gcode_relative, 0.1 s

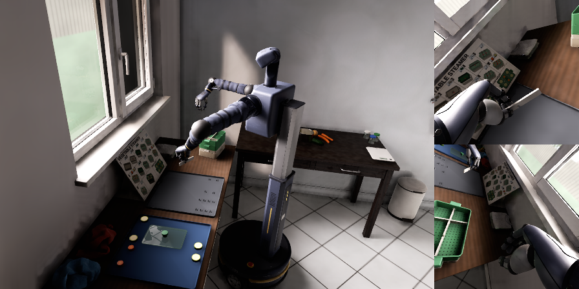R 681 -165 289, 0 0 -100, 22 98 0, 14, tips 15 32 125, 21 61 125, 4 61 126, -12 62 122, -28 63 109. L 383 356 166, 2 -1 -100, -100 1 -2, 0, tips 15 -41 124, 23 -54 126, 6 -55 125, -9 -40 59, -20 -38 54. Base. Camera -734 1555 1119, 53 -72 -45, -79 -61 5

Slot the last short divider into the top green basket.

T1 G91 G1 X0.0 Y0.0 Z0.0 A0.0 B0.0 C0.0 S13.3
T2 G91 G1 X15.0 Y-19.7 Z4.8 A0.3 B-0.5 C-3.3 S0.0
